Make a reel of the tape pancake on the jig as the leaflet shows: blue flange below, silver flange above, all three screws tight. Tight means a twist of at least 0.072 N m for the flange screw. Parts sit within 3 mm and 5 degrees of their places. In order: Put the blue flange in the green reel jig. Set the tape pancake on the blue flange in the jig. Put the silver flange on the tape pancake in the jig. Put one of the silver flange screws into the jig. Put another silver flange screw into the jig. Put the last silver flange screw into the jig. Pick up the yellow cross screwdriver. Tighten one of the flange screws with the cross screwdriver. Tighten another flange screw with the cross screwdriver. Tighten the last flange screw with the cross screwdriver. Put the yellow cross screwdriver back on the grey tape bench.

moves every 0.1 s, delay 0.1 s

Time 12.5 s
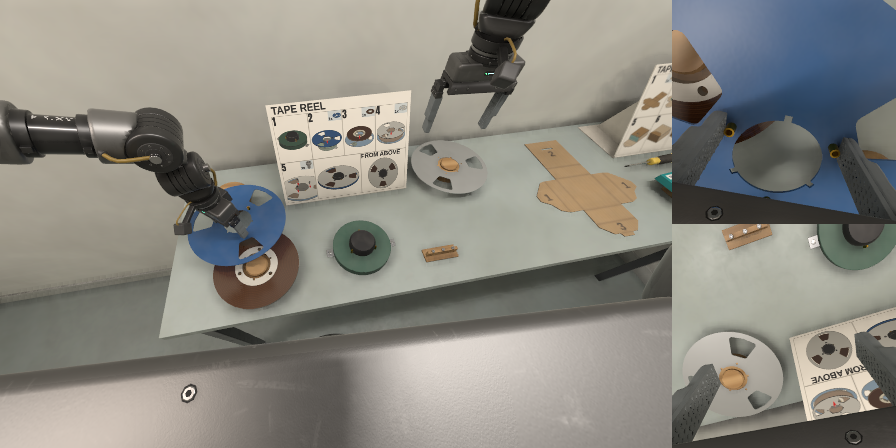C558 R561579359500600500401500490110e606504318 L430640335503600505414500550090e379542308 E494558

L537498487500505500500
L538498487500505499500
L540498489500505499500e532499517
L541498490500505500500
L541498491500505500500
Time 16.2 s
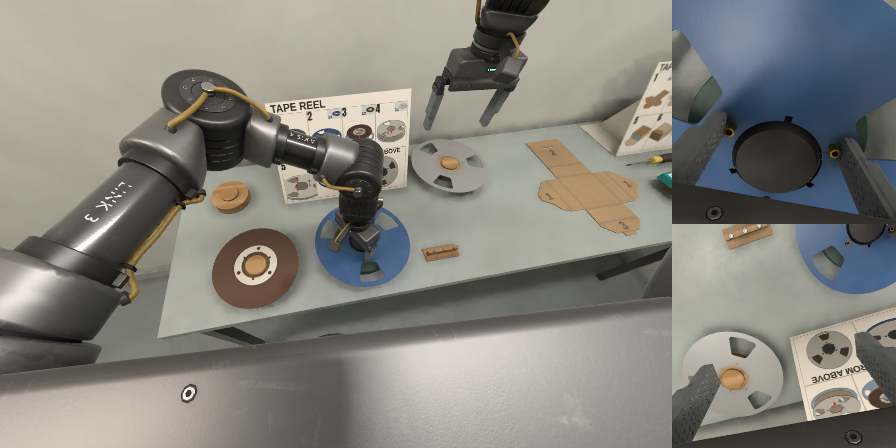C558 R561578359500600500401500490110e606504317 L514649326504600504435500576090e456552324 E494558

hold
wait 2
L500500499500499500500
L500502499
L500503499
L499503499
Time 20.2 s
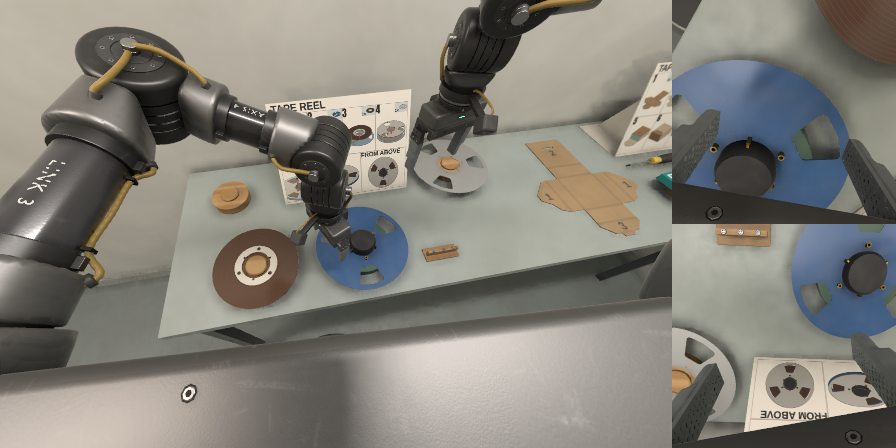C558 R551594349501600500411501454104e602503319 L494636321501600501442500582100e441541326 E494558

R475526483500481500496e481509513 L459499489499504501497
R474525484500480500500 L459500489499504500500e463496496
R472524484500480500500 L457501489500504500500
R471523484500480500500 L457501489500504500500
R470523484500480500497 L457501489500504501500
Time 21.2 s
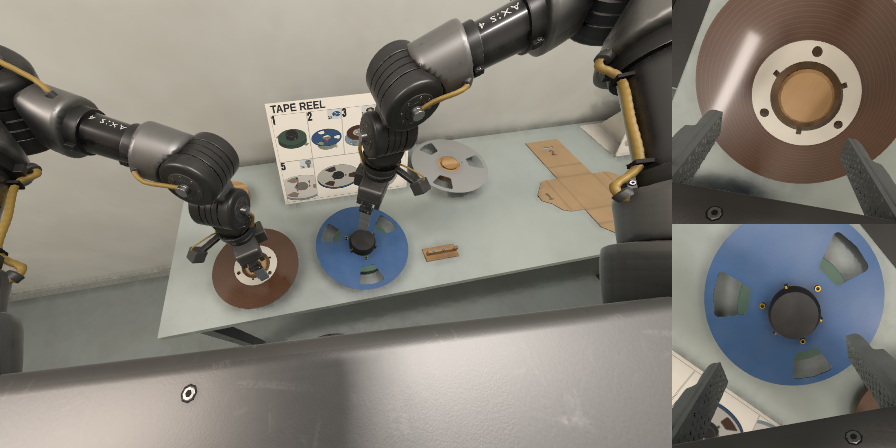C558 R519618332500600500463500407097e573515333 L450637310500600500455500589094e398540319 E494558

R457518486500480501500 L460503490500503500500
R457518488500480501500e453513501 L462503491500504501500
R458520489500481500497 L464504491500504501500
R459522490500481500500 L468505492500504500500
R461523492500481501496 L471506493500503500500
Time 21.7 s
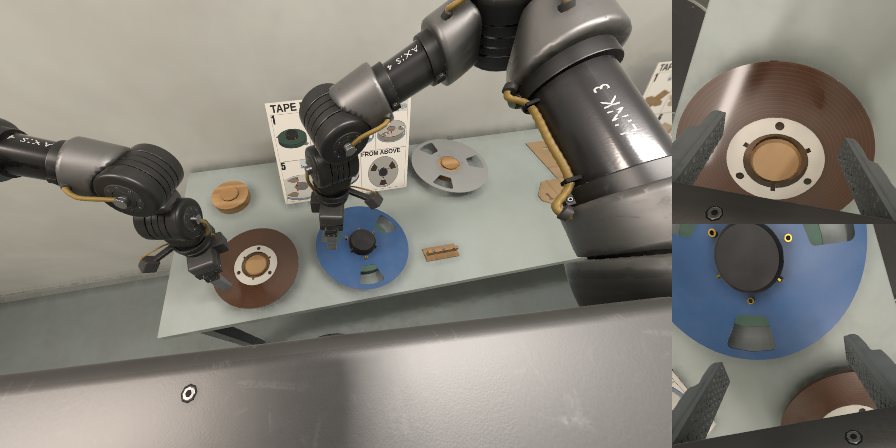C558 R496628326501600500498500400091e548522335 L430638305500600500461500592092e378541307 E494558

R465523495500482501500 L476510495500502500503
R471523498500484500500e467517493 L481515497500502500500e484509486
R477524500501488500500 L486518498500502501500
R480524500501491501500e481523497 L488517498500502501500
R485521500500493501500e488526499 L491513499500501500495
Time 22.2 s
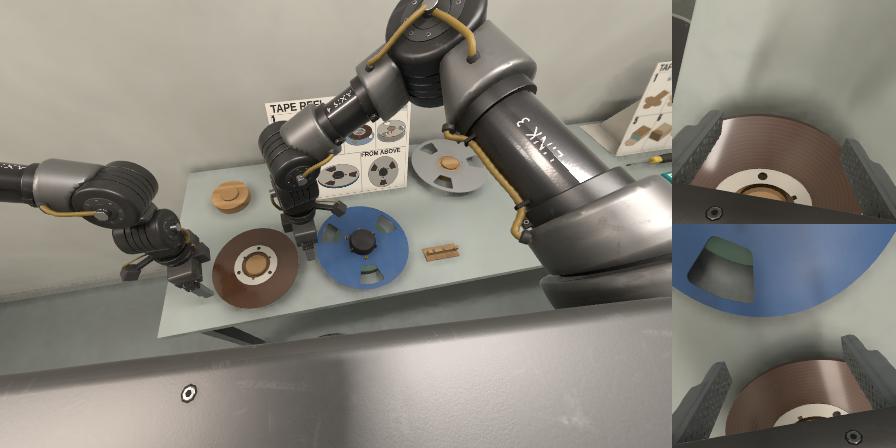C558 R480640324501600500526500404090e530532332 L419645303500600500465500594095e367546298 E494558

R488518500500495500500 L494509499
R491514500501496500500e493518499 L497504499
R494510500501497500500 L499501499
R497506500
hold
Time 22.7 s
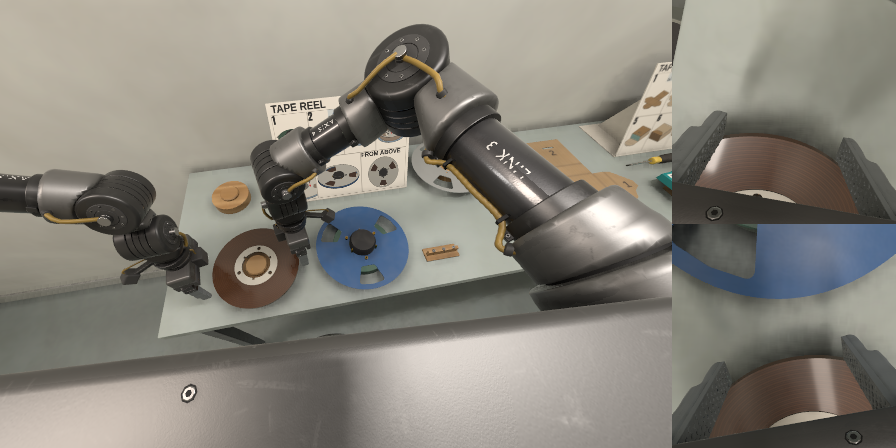C558 R475648324501600500534500406090e525543331 L417649302500600500466500594090e364549295 E494558

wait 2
R500501500 L501501500
R500503500 L502503500
R500505499 L502505501
R500507498 L502507501
R499507498e501510502 L502507500
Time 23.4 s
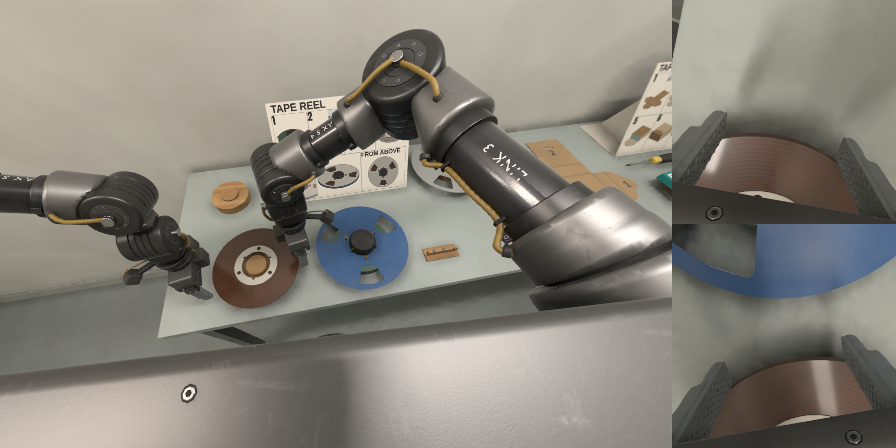C558 R475650324500600500534500406090e524545331 L417650302500600500465500594090e365550296 E494558

R499507499 L502507500
R499505500e502512502 L502506501
R500505499 L501505501
L501502500
R499500499
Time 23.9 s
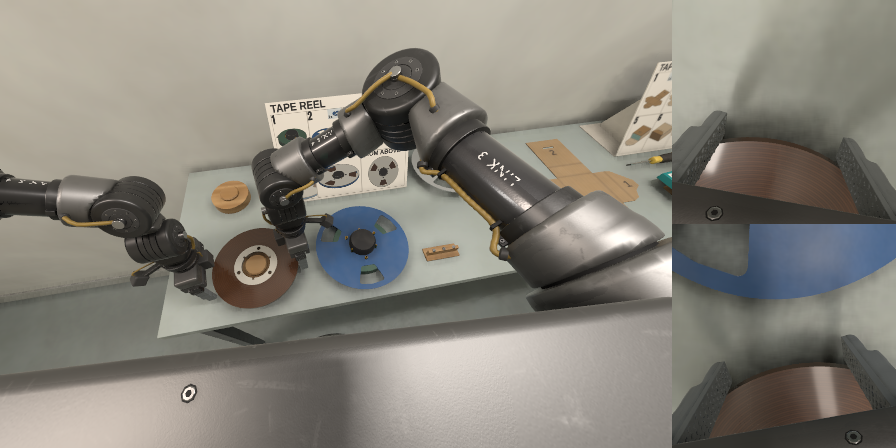C558 R474653323500600500534500406090e525550332 L418653303500600500465500594090e366553297 E494558

R498500499 L502500499
R498500499 L502500500
R498500499 L502500501
R498500499 L502500501
R498500499 L503500500
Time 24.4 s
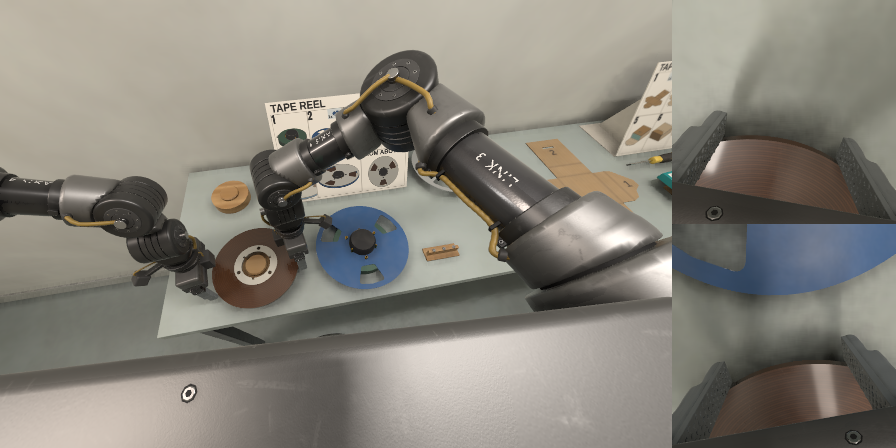C558 R473653323500600500534500406090e524550331 L419653303500600500465500594090e366553297 E494558

R498500499 L503500500
L503500501
R498499499
hold
hold
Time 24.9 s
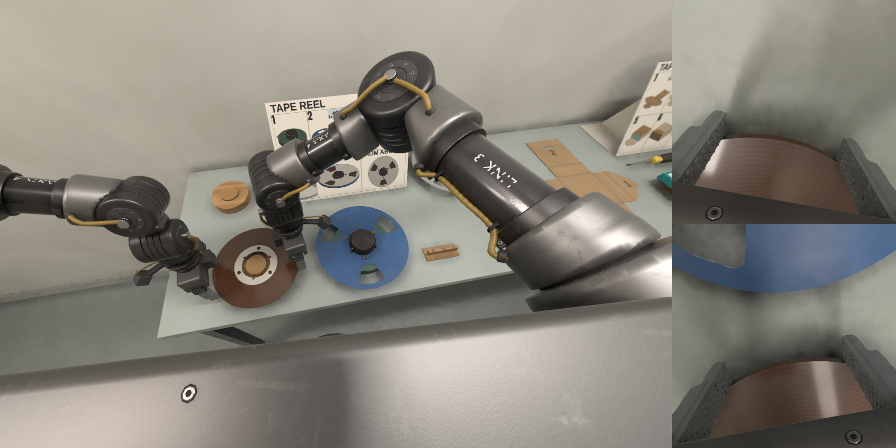C558 R473653323501600501534500406090e523550331 L419653303499600500465500594090e367553298 E494558

L503498501
R497497499 L503497501
R497495498 L503496501
R497494498 L503494501
R498493498 L503493501
R497493498 L503493501
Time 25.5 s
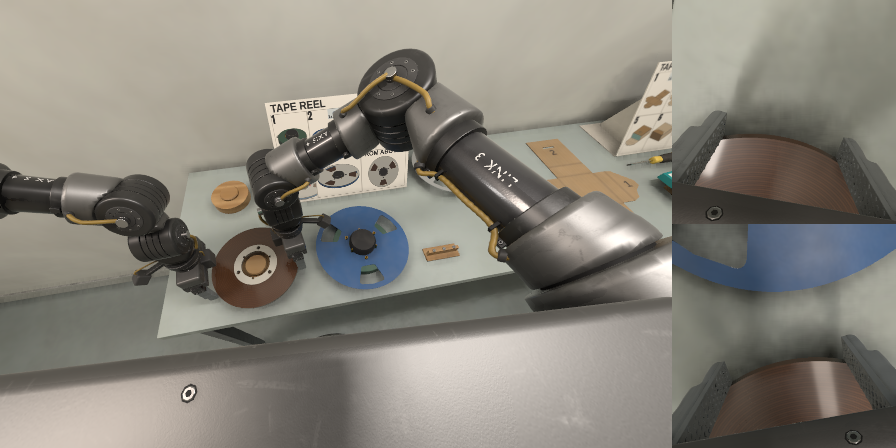C558 R473652323501600501534500406090e523549331 L419652303499600500465500594090e367552298 E494558

R497493498 L503493501
R497493498 L503493502
R497494499 L503494502
R497495498 L503496501
L503497501
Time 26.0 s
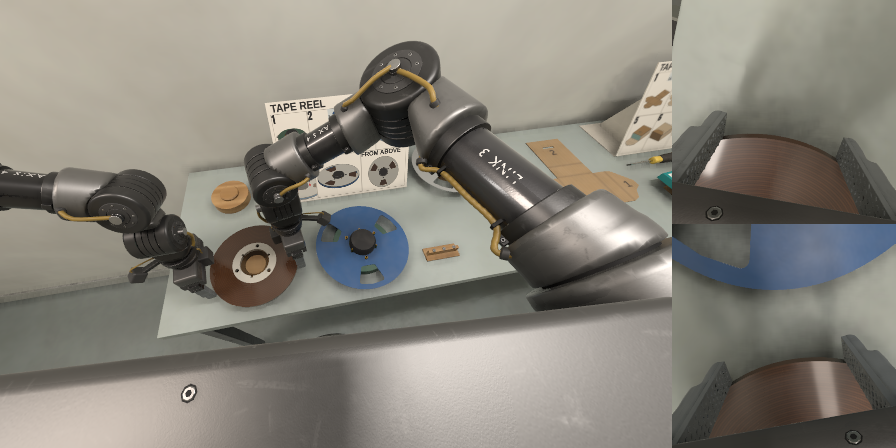C558 R473649323501600501534500406090e523547331 L419649303499600500465500594090e367550298 E494558

hold
hold
hold
R499498498499500502500 L505498502500501499500
R501497498 L506497503
R503496498499501501500 L507495504501502499500
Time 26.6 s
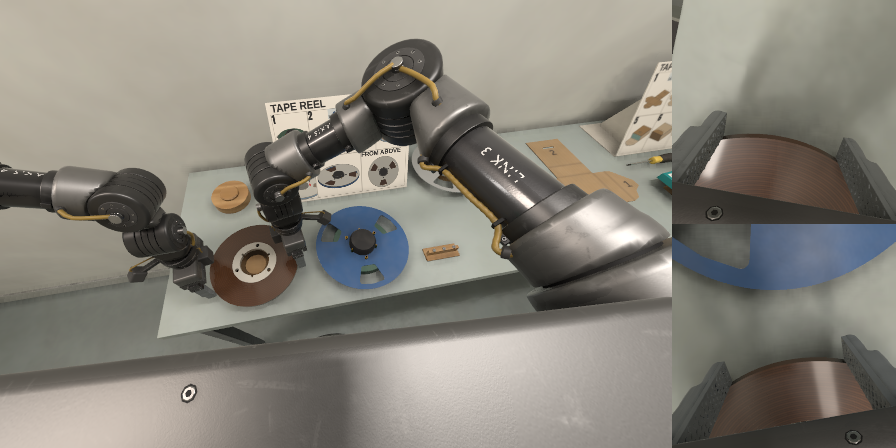C558 R474648323501600500533500406090e524547331 L420649303499600499466501594090e367550298 E494558

R504495498500502501500 L508494505501503499500
R506494497500502501500 L510494505501503499500
R507494497500502501500 L511493505501503499500
R509493498499503501500 L513492507500504499500
R510492498499503501500 L514492508500504499500
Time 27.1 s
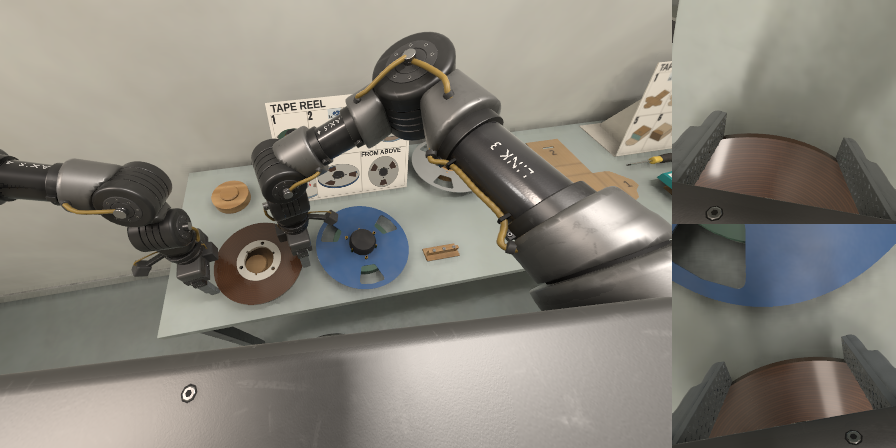C558 R478646322501600500529500404090e528545333 L423646305499600500470500595090e370548301 E494558

R511493498500504502500 L515494508501505499500
R512495498500504502500 L516495509501505499500
R514496497499505501500 L517497510500506499500
R515497497499505501500 L519498511500507499500
R516498497500506501500 L520498511501507499500
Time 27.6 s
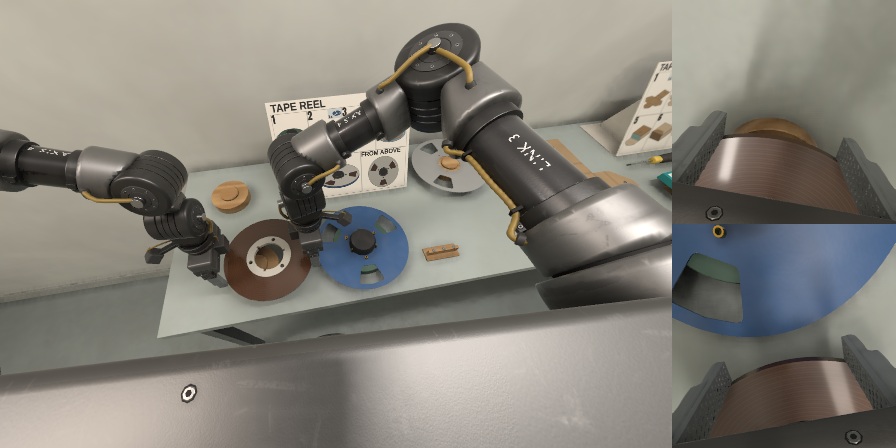C558 R485644322501600500521500402090e535544335 L429645309499600499478501598090e376547306 E494558

R517499497500506501500 L521498511501507499500e518496513
R517498497499506501500 L521498511501507499500
R516498497499506501500 L521498511501507499500
R516499497500506501500 L521499511501507498500
R516499497500507501500 L521498511501507498500
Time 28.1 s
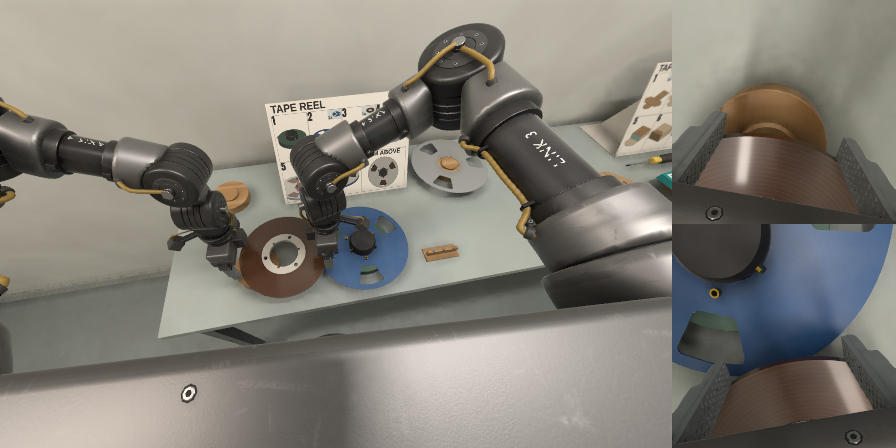C558 R495645321501600500510500401090e543545338 L438645315499600499489500599090e385546312 E494558

R516498497500507501500 L522498511500507499500
R516498497500506501500 L522498511500507499500
R516498497500506502500 L523499511501507499500
R516498497499506502500 L523499511501507499500
R515498497499507501500e517497502 L523499511500507498500
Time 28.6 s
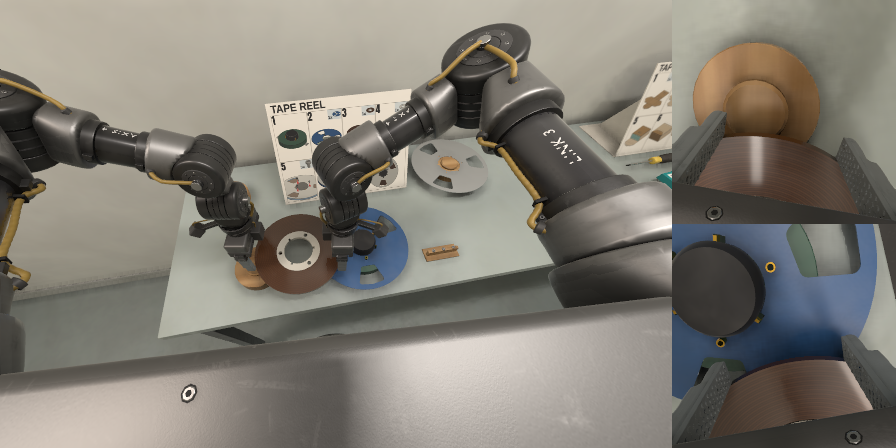C558 R505645319501600500498500400090e552545339 L447645320499600500501500600090e394547317 E494558

R515499498500506501500 L523498511500507498500
R514499498500506501500 L523498511501507498500
R514498497500506501500 L523499510500507499500
R515498497500506502500 L524499510500507499500
R515499498500506502500 L524499511501507498500e521496506
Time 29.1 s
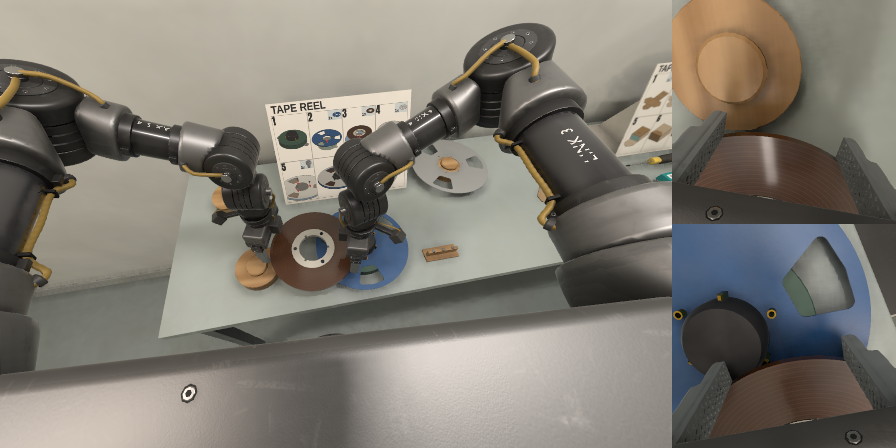C558 R514645318502600500487500401090e560545340 L457645326499600499513501599090e404547321 E494558

R514499498500506501500 L524498510501507498500
R514498498500506501500 L524498510500507499500
R514497498500506501500 L524498510500507499500
R514498498500507502500 L525498510500507498500
R514498499501506502500e516497498 L525498510500507498500
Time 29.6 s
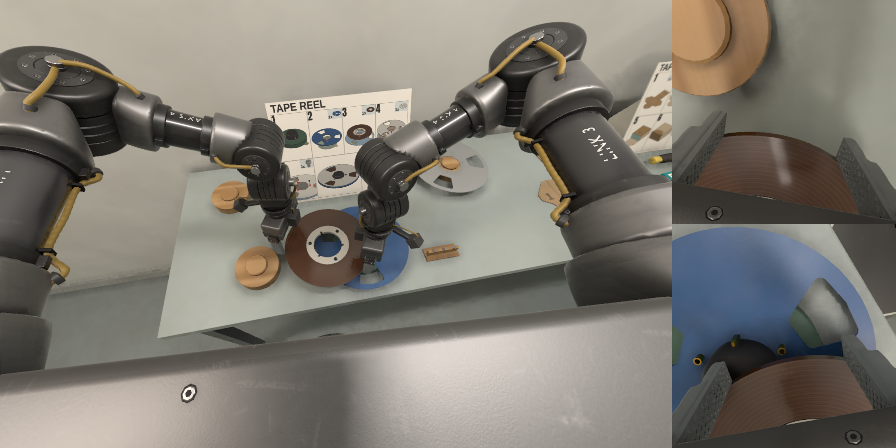C558 R523644317501600500475500403090e569545340 L467644331498600500525501597090e415545324 E494558

R514499499501506501500 L525499510500507498500
R514498499500506501500 L525499510500507498500
R514498499500506501500 L525498509500507498500
R514499500500506501500 L525499509501506499500
R513499500500506501500 L525499509501506499500
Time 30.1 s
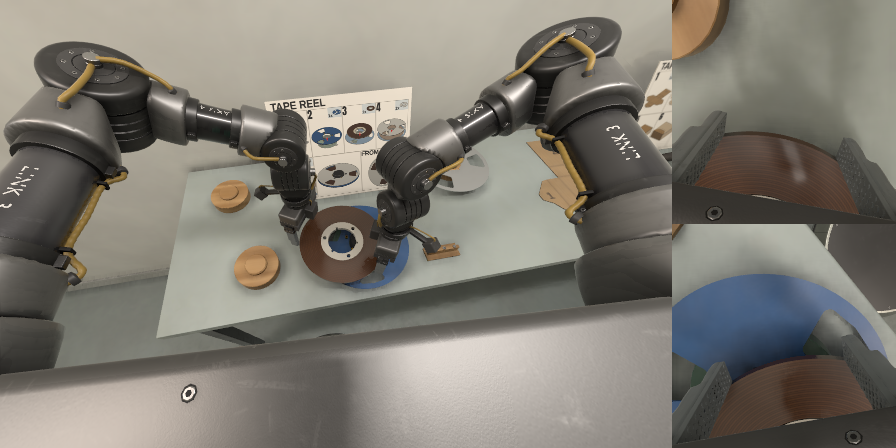C558 R532643316501600500464500407090e578543339 L478643337499600500536501593090e426545326 E494558

R512499500500506502500 L523499508500506498500
R510499500501505502500 L522499507500506498500
R509499500501505501500 L520500506500505498500
R508500500500504501500 L519501505500505498500
R507501501500504501500 L517501504500504499500
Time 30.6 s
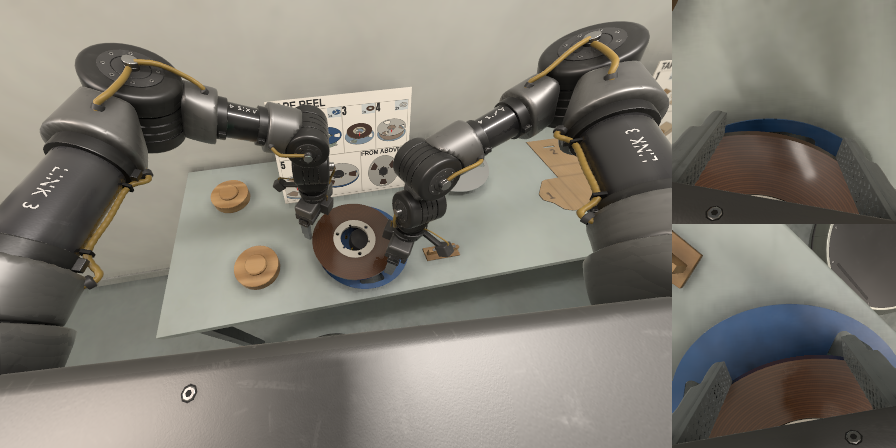C558 R539644316501600500455500410090e586544337 L487644341499600500544500590090e436546326 E494558

R506502501501503501500 L516502504500503499500
R505501501501502501500 L514501503500503499500
R504501500501502501500 L511501502500503499500e510499500
R502501500 L508501502
R502501501 L507502502500502498500
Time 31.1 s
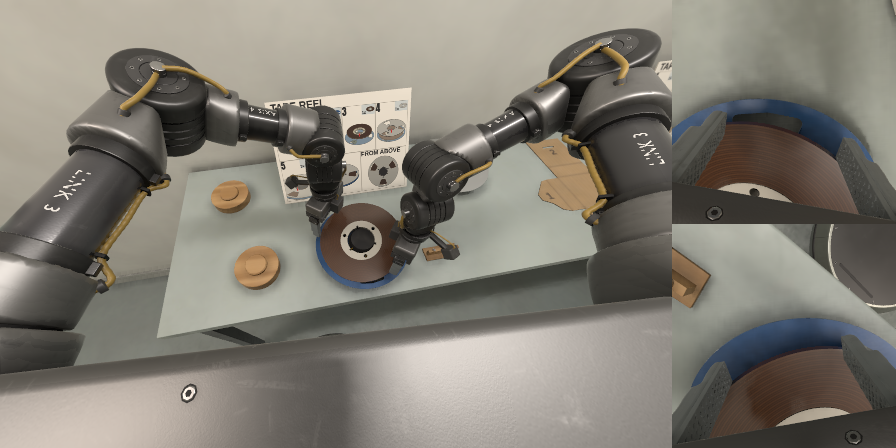C558 R543646316501600500451500413090e590546336 L493646343499600500548500588090e443548326 E494558

R501501501500500501500
hold
L501499499499501500500
hold
hold
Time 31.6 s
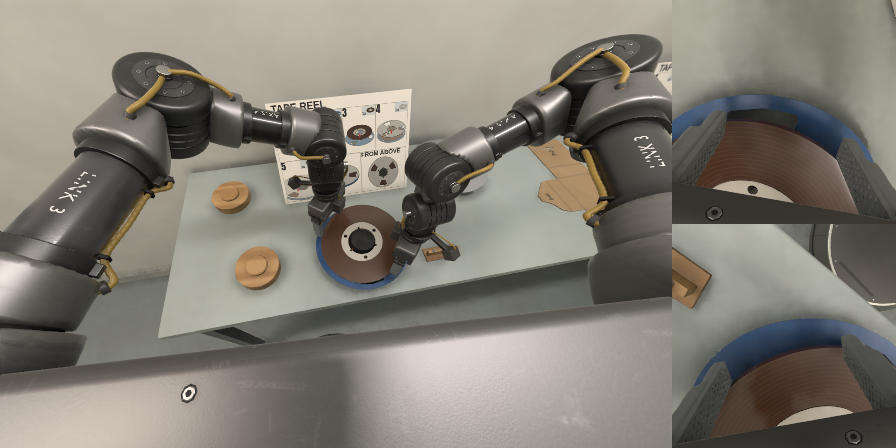C558 R543646316500600500450500413090e592547336 L495646344500600500549500587090e444548326 E494558

R502499498 L499500500
R504499496 L496500500
R506500494 L492500501
R506500493 L490500502
R504500494502500500500 L493500502502500498500
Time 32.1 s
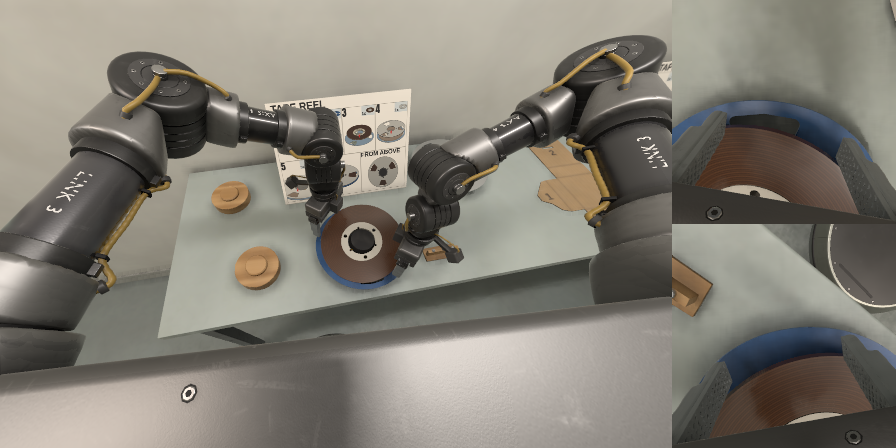C558 R545646314500600500450500413090e593547336 L492646344500600500550500587090e442548326 E494558

R502500497503500499500 L497500501503500497500
R500501498504500498500 L500500500503501496500
R500501499505500498500 L501501501503501496500
R499502499505500499500 L501503501503500496500
R499503500504500499500 L501504500503500496500
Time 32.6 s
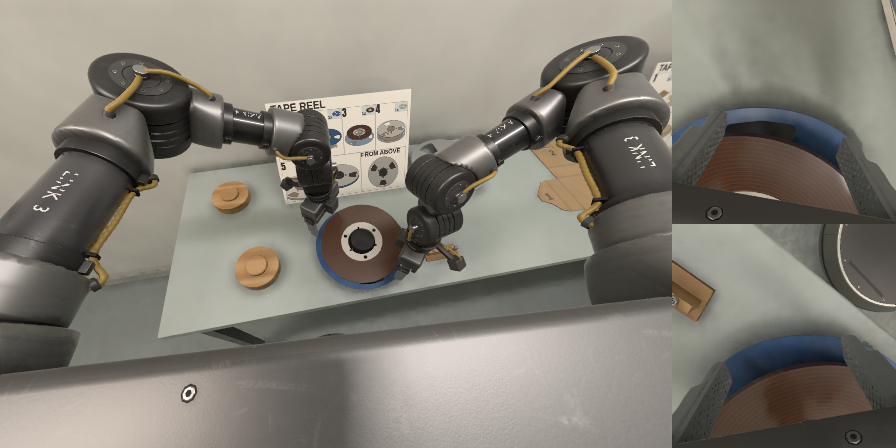C558 R546646313502600507450507413090e590548337 L492647345506600504550493586090e437548327 E494558

R499504500504500498500e480500505 L501504500503500496500
R499503501505501498500 L501505499503501496500
R498503501505501498500 L500505499503501496500
R498503500504500499500 L500505499503500496500
R499503500503500499500 L501503499502500497500
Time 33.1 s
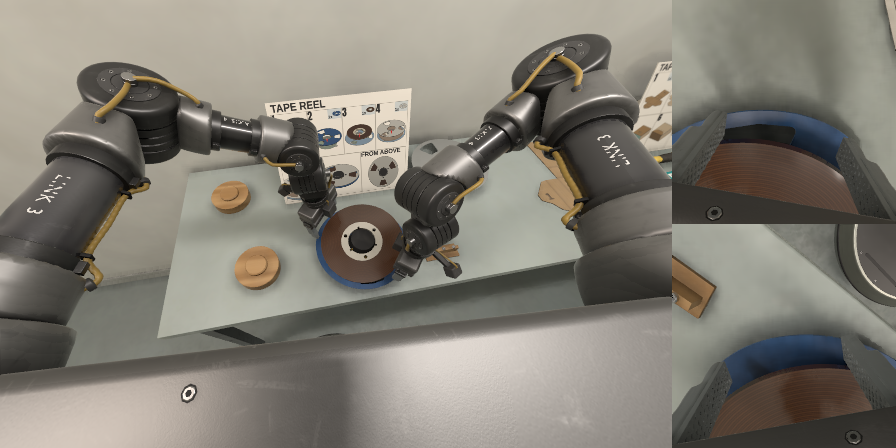C558 R545648313505599514450515415090e581548339 L492649345513599510550485585090e431551326 E494558

R499502500502500499500 L501502499
hold
hold
hold
R500500501
hold
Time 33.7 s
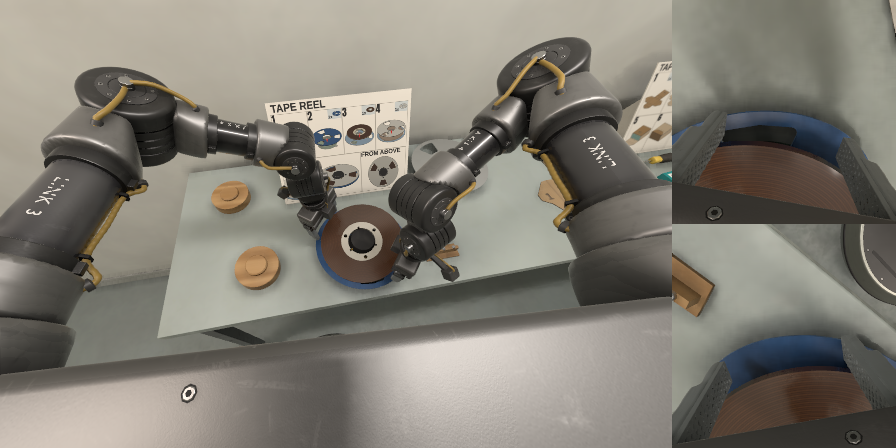C558 R545649313506598517450517415090e576549339 L492650344515598511550483585090e429552326 E494558

R499500501 L501501499
R499500501
R498500501 L502501498
R498500501
R498500501 L502500498
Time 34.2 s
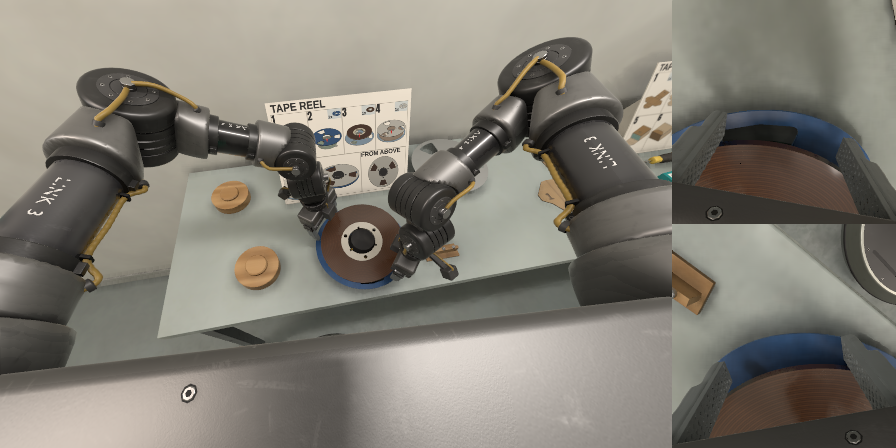C558 R544649314506598517450517415090e576549339 L493650344515598511550483585090e430552326 E494558

R498500501 L502500499
R497500501 L502500499
R497500501 L502500499
R498500501 L502499498
R498500501 L503499498
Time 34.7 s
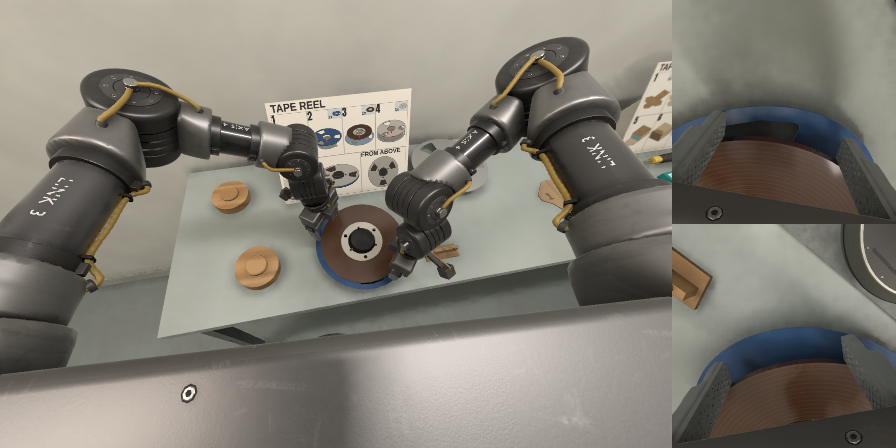C558 R543649314506598517450517415090e575549340 L493650344514598511550483585090e431552326 E494558

hold
R497500502 L504500498
hold
hold
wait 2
R497499502500500502500 L504499498
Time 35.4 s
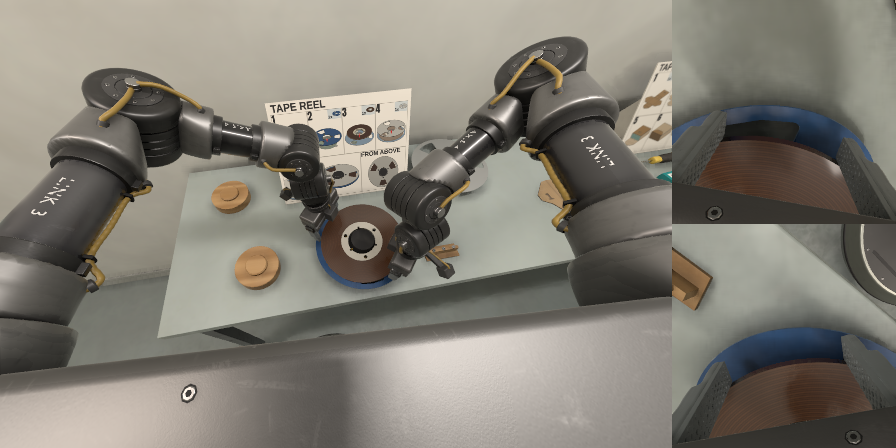C558 R543649315507598516450517415090e575549340 L493650344514598511549483585090e431552327 E494558

hold
R497499502499500502500 L504498498499500499500
R498498502 L504498497498500500500
R497498502499500502500 L504497498
R497498502499500503500 L504497498498501500500
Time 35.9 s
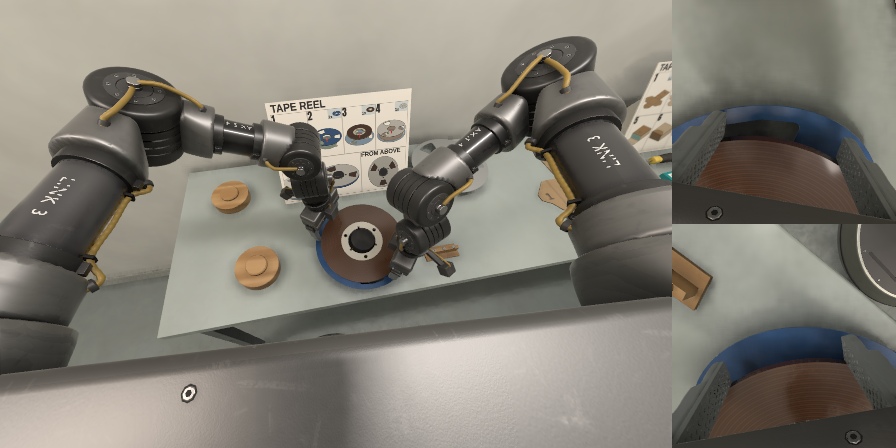C558 R543649315506599514450515415090e577549339 L493650344512599510549485586090e432552326 E494558

R497498502 L504497498498501500500
R497497502499500503500 L504498497498501500500
L504498498498500500500
R497498502499500503500 L504498498498500500500
R497499502499500503500 L504498498498501499500
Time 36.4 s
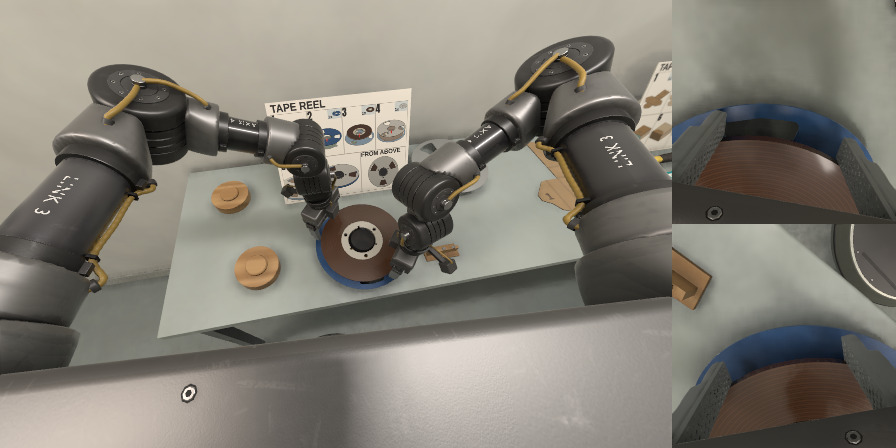C558 R543648315504599512450512414090e582548338 L493649344510599508549488586090e434551326 E494558

R498499502499500503500 L505497498497501499500
L505497497497501500500e507495500
R497498501499500502500
R497498502499500503500 L504498498498500500500
R497499502499500503500 L504499498498500500500
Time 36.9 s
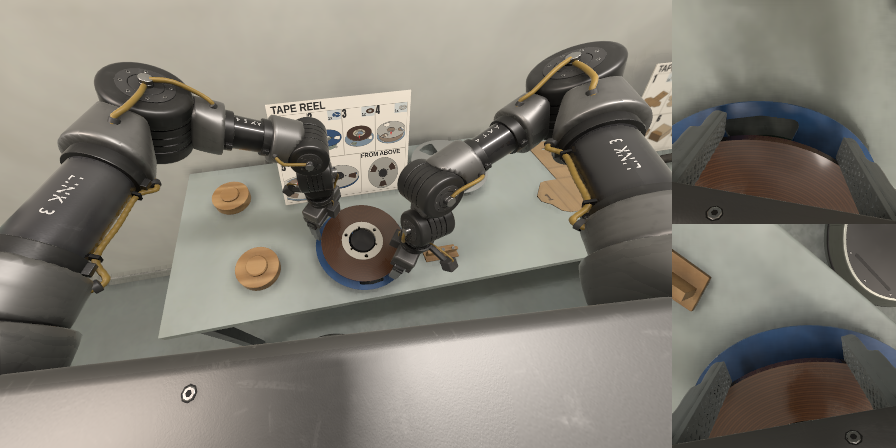C558 R543649315502600508450508414090e586549338 L493650344508600504550492586090e436551326 E494558

R497498503499500503500 L504498498498501500500
L504498498498501500500
R497498502499501503500 L504498498498501500500
L504498498498501500500
R497499503499500503500 L504498498498500500500
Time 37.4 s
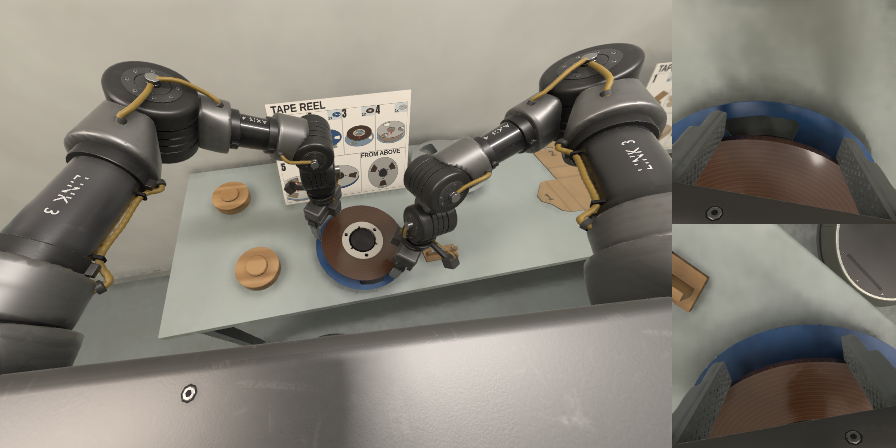C558 R544649315499600505450504413090e591549336 L494649344506600501550496587090e438550326 E494558

L504498498498500500500
R497498502499500502500
R497498502499501502500 L505498498498501499500
hold
L504498498498500499500
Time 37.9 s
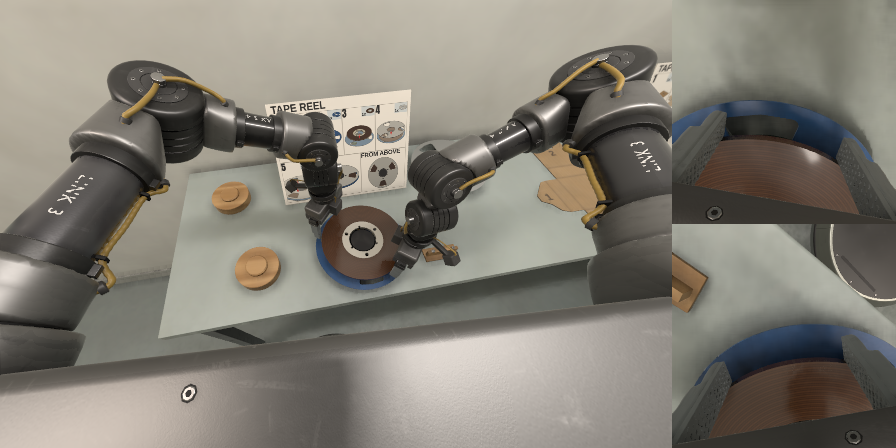C558 R544649316498600502450501413090e594550335 L494649344504600499550499587090e440550326 E494558

R497499502501500502500
hold
L504499497499501499500
R497498501500501502500
hold
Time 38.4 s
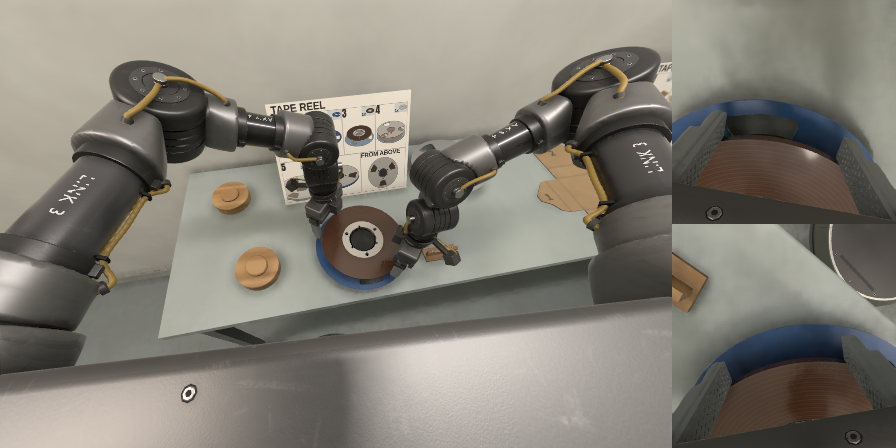C558 R544649316497600502450500413090e595550335 L494649344504600498549500587090e441550326 E494558

hold
R497499502 L504499498
L503500498
R496500502 L503501498
R497500503500500501500 L503501498
R497501502 L504501498498500498500
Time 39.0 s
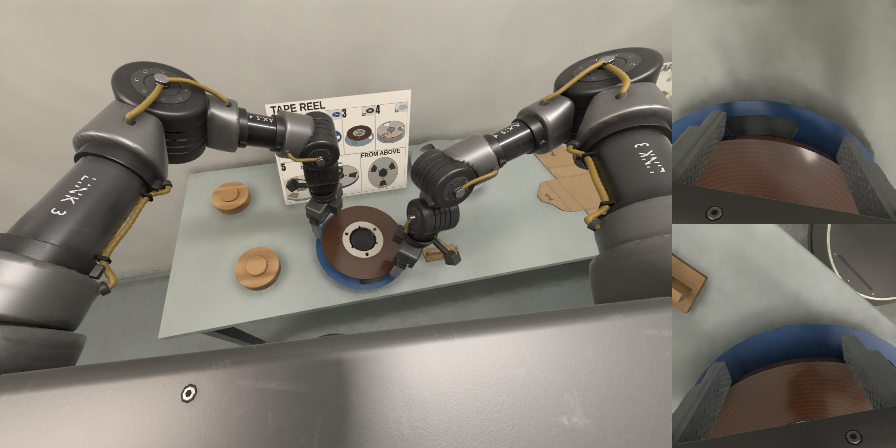C558 R544649316496600502450500413090e595550335 L494650344504600498550500587090e441551326 E494558

R497501502 L504502498
R496501501 L504502498
R496501501 L504501498500501499500
R497502502 L503502498
R497502502 L503502498
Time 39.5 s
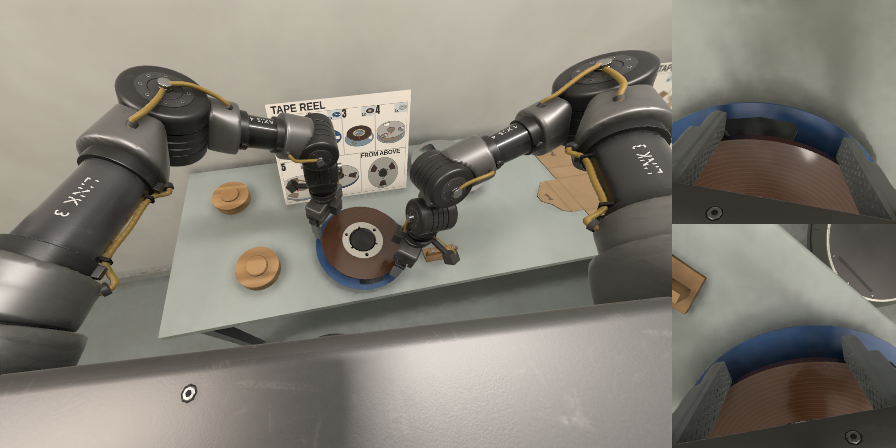C558 R544650316497600501450499413090e595551335 L494651345504600497550501587090e441552326 E494558

R497502502 L503502498
L503502498
R497501502
L503501498
hold
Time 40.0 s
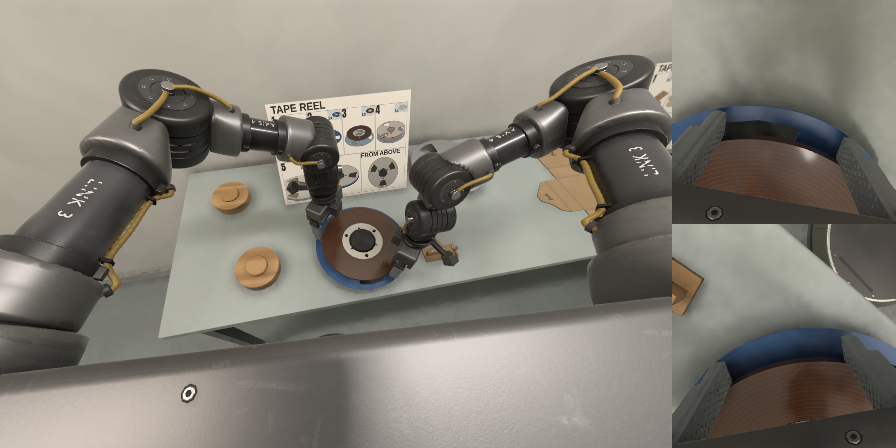C558 R544652316497600501450499413090e595552335 L494652345504600497549501587090e442553326 E494558

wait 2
R497499502
R497500502 L503500498
R497501502 L503501498
R497501502 L503501498
R497501502 L503501498
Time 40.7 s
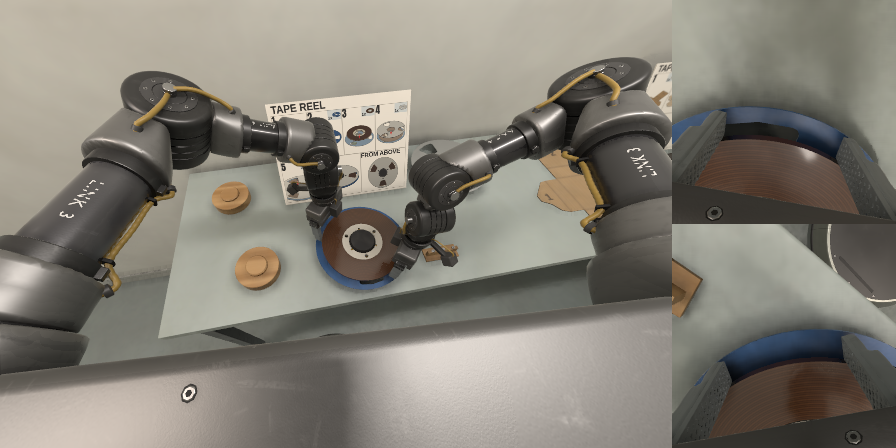C558 R544653316497600501451499413090e595553335 L494653344504600497549501587090e442553326 E494558

R497501502 L504501498
R497502502 L504502498
L504502498
R497501502
L504500498
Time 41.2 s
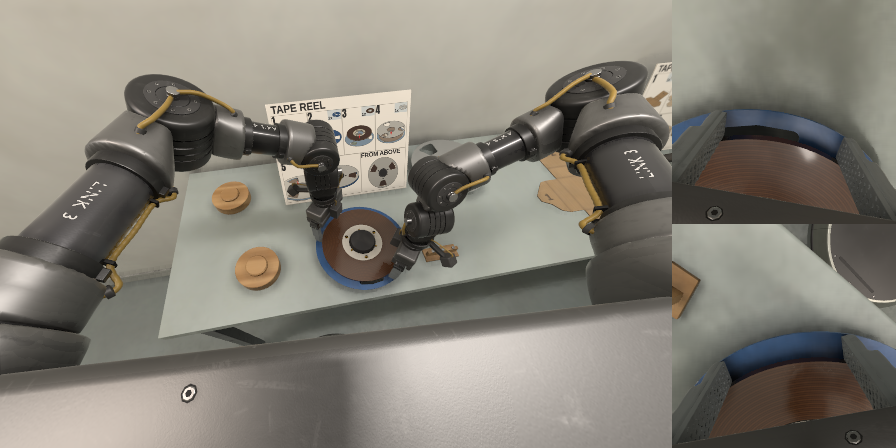C558 R544654316497600501451499413090e595554335 L494654344504600497549501587090e442554326 E494558

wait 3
R498499501 L503499498
L502499499
R500499500 L500499500
R502498499 L499499501
R503498498 L497499501
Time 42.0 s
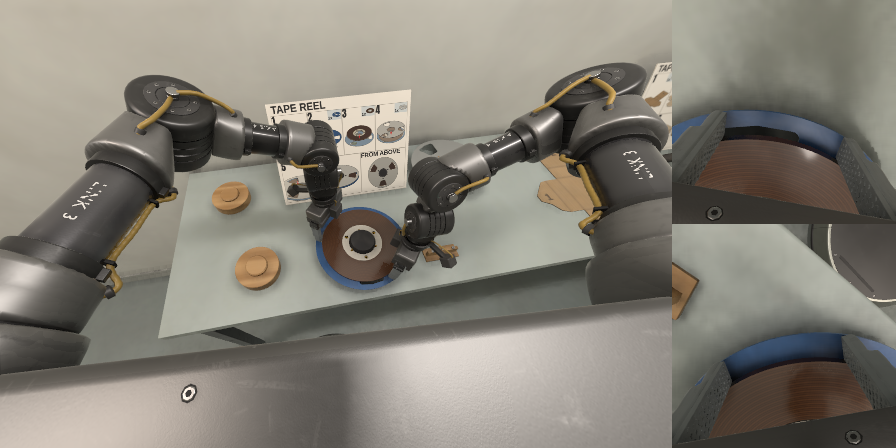C558 R544654316496600501451499413090e596554335 L494654345504600497550501587090e442554326 E494558

R503499498 L496499502
R503500498 L497500502
L498500501
R501500499
L499499500
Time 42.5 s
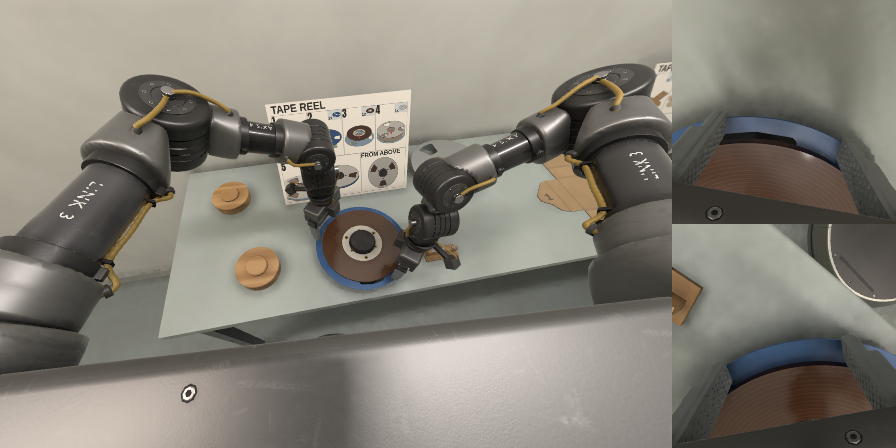C558 R545654315496600502450499413090e598554334 L492654345505600497550500587090e440554326 E494558

hold
hold
R501495499 L500498500
R502489498500500500503 L499495501
R504483498 L499490501
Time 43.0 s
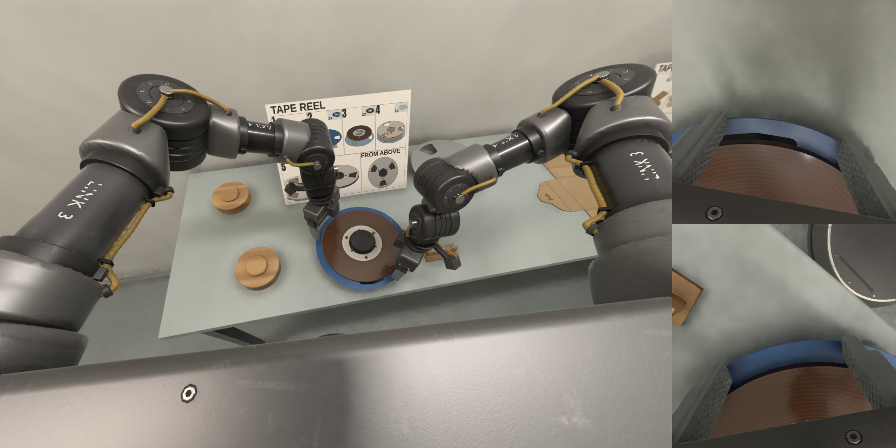C558 R546653315496600502450499413090e598554334 L492654345505600497550500587090e440554326 E494558

R507479499500500499486 L498487501500500500505
R515475504499499498500 L497484501500499500500
R524473509499498498468 L496482501500497500500
R533475516499498498500e535472480 L495481500500496501500
R538480522499498497481 L494482499500495502503
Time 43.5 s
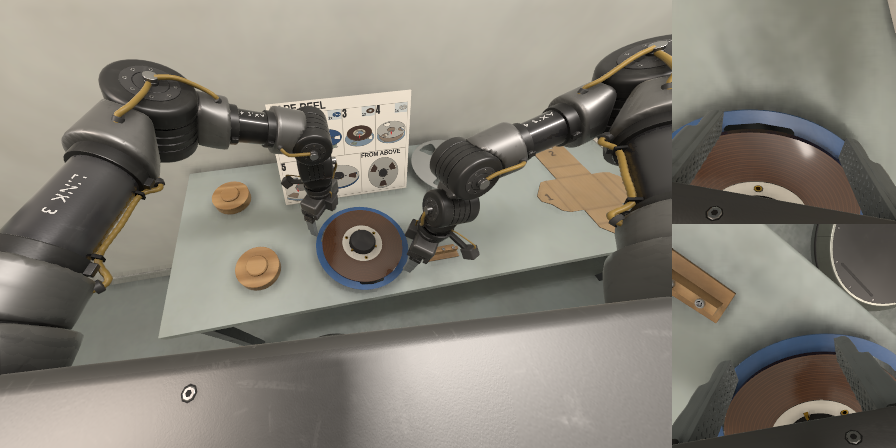C558 R552642316497600501452500413072e605543331 L491647346505600497548500588095e438549326 E494558

R536488527 L493481499501495501500e493484499
R532495530500499499494 L492480499501494501503
R529500534500498499500 L490481497500494501500
R528501540500498500493 L490481496500494501503
R527502543500499500500 L489482496500495501500
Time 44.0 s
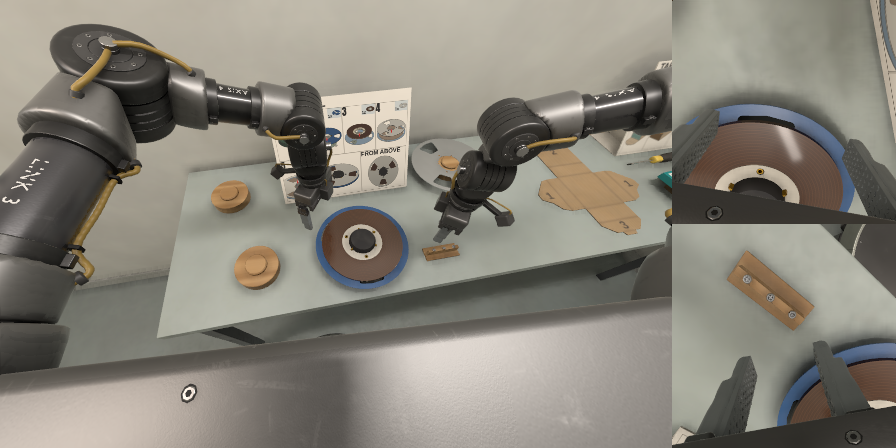C558 R569635331500600500454500411047e621536320 L487636345503600498540500592101e433540326 E494558

R527502545500499500494e503498498 L489483495500495501503
R525502547 L488483495500495502500
R523502549501499499493 L488484494501495502500
R521503549501498499500 L489486494500495501500
R518502549501498500493 L489488495500496501503
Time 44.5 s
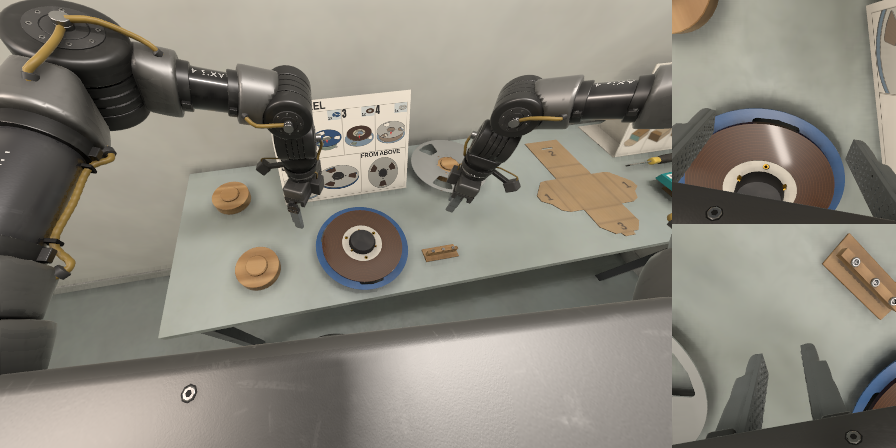C558 R583637355500600499456499410027e623538319 L481628343501600500531500595107e427535325 E494558

R515503547 L492492496500497501500
R512504545501499499497e476512517 L495494497
R509509539 L497497499500499500500
R506515532
R503518525
